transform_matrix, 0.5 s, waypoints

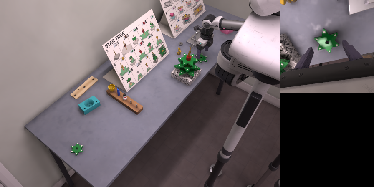R 495 -388 851, 0 0 -100, -13 -99 0, 82. Base. Camera 113 850 1948, 36 -53 -77, -83 -56 -1
matrix: 0.991 -0.135 -0.001 0.495 -0.135 -0.991 0.001 -0.388 -0.001 -0.001 -1.000 0.851; gripper: 0.082
base: 0.000 0.000 0.000

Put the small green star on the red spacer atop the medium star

matrix: 0.991 -0.135 0.004 0.497 -0.135 -0.991 -0.003 -0.388 0.004 0.003 -1.000 0.813; gripper: 0.042
